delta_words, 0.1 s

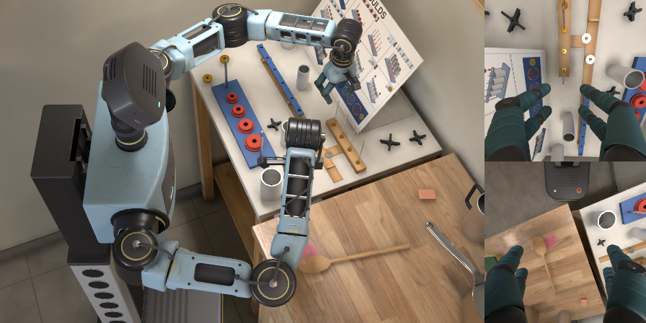R 129 1298 737, 0 100 0, -2 0 100, 112, tips 19 -66 131, 19 66 131, -19 66 131, -19 -66 131. L 264 1398 1098, 0 100 0, -91 0 -41, 39, tips 18 28 131, 19 -28 132, -19 -28 131, -19 28 131. Base. Camera 1550, 0 85 53, 100 0 0

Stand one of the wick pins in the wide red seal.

R right 0 tipaway 0 L right 1 down 4 tipaway 0 close 2t500497500i500504500m500504500r500496500 B500500500
